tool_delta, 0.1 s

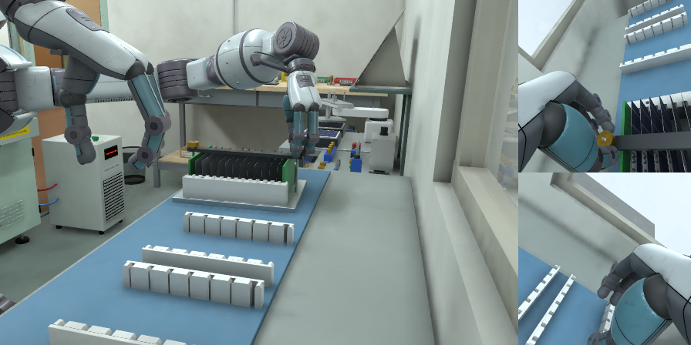R -168 128 535, 0 100 0, 97 0 -25, 52, tips 21 22 153, 34 94 154, 9 94 154. L 92 227 1012, -1 100 0, -24 0 97, 15, tips 25 -40 153, 34 -78 154, 8 -73 153. Base. Camera 351, 0 27 96, 100 -2 0

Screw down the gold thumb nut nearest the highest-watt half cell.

R500500500500500500501t499500500i500500500m500500500 L500499499500500525486t500476492i498513496m500508496 B500500500
